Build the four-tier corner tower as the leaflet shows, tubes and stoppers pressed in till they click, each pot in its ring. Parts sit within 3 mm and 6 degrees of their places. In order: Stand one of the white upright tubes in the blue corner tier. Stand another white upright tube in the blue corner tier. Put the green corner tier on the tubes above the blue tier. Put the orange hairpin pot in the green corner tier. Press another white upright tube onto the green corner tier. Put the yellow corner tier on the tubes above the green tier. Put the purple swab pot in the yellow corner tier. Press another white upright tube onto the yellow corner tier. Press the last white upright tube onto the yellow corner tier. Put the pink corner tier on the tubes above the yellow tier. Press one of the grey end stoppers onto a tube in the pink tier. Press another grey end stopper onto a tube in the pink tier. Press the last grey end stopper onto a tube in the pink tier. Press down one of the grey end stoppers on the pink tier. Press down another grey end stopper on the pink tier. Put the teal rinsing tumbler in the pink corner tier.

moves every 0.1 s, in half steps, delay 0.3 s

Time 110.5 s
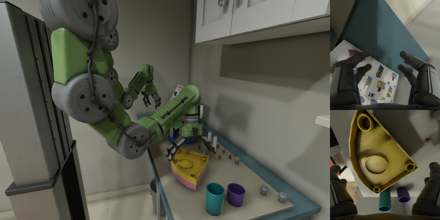C517 R521596397502599488596501528126t518402629i518599631m482599631r482402631e467551353 L471575529513598515418502557066t518541647i518459647m482459647r482541647e437548456

R496514499t500510508i500492504m500491506r500509506
R496510499t500513510i500489507m500487508r500513508
R498504499500500500500t500512509i500488508m500489508r500511508
Rt500511507i500489507m500490506r500510506
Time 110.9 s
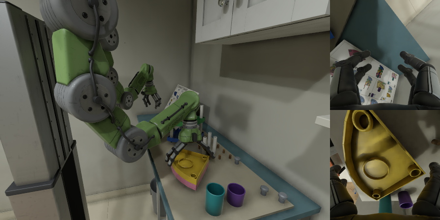C517 R520602396502599488596501529126t518406633i518596633m482596633r482405633e465553351 L471575529513598515418502557066t518541647i518459647m482459647r482541647e437548456

Rt500504503i500488508m500499500r500508505
Rt500504501i500491504m500489505r500510504
Rt500519506i500470509m500466511r500531510
Rt500534509i500448509m500445511r500554509
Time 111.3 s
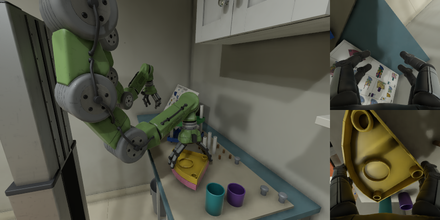C517 R520603397502599488596501529126t518416641i518585641m482587639r482415641e466553351 L471575529513598515418502557066t518541647i518459647m482459647r482541647e437548456

Rt500537509i500442508m500439509r500561508
Rm500440508
R500498496t500537508
R501494496t500536508
R499486497m500440508
R498476499500498500500
R497464507500490500500
